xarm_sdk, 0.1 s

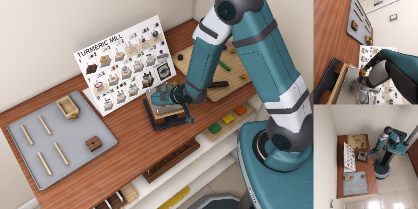R 341 -333 152, -13 -51 -85, 98 -22 -2, 10, tips 16 29 124, 15 64 125, 7 45 63. Base. Camera 430 361 1029, -6 -62 -78, -99 11 -1
arm.set_servo_cartesian([340.7, -332.8, 152.3, -179.0, 31.7, 77.8])
arm.set_gripper_position(87)
arm.move_thumb(16.3, 29.3, 123.5)
arm.move_index(15.1, 63.6, 125.2)
arm.move_middle(6.9, 44.6, 62.7)
base.move(0.0, 0.0, 0.0)

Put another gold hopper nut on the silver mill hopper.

arm.set_servo_cartesian([359.3, -335.5, 135.2, -178.9, 31.7, 79.3])
arm.set_gripper_position(0)
arm.move_thumb(17.2, 37.7, 121.2)
arm.move_index(15.9, 55.3, 122.9)
arm.move_middle(6.9, 44.7, 62.8)
